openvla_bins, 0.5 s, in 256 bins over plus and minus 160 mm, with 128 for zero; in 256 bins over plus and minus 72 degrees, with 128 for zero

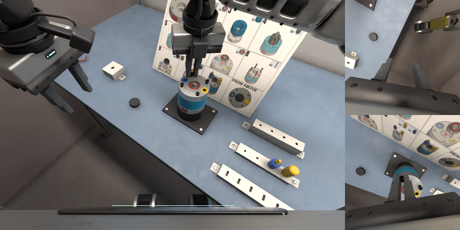R 54 -120 427, 0 54 84, 100 -6 4, 9. L -199 -38 317, 0 54 84, -36 78 -50, 50. Base. Head 0 57. Camera 441, 0 -54 -84

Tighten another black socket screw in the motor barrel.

128 128 128 128 133 136 15 128 128 128 128 128 128 116 128 128 128 128 128
